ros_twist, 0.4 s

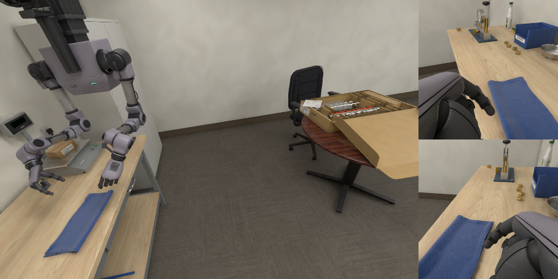R 455 -134 314, -6 56 -82, 100 -1 -8, 48, tips 15 3 126, 24 89 126, 5 44 75, -11 40 66, -27 38 59. L 452 136 314, -4 -57 -82, -100 -4 7, 29, tips 15 -16 124, 23 -77 126, 5 -44 74, -11 -40 66, -27 -38 59. Base. Camera 1041 745 900, -83 -9 -55, -2 99 -13

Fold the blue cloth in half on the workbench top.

right_twist: {linear: {x: 0.137, y: 0.106, z: -0.121}, angular: {x: 0.13, y: 0.01, z: 0.22}}
right_gripper: {position: 0.036}
right_thumb: {thumb_x: 0.001, thumb_y: 0.022, thumb_z: 0.000}
right_index: {index_x: -0.001, index_y: -0.020, index_z: 0.000}
right_middle: {middle_x: 0.000, middle_y: 0.000, middle_z: 0.000}
right_ring: {ring_x: 0.000, ring_y: 0.000, ring_z: 0.000}
right_little: {little_x: 0.000, little_y: 0.000, little_z: 0.000}
left_twist: {linear: {x: 0.131, y: -0.103, z: -0.119}, angular: {x: -0.12, y: 0.03, z: -0.16}}
left_gripper: {position: 0.029}
left_thumb: {thumb_x: 0.000, thumb_y: 0.000, thumb_z: 0.000}
left_index: {index_x: 0.000, index_y: 0.000, index_z: 0.000}
left_middle: {middle_x: 0.000, middle_y: 0.000, middle_z: 0.000}
left_ring: {ring_x: 0.000, ring_y: 0.000, ring_z: 0.000}
left_little: {little_x: 0.000, little_y: 0.000, little_z: 0.000}
cmd_vel: {linear: {x: 0.000, y: 0.000}, angular: {z: 0.000}}
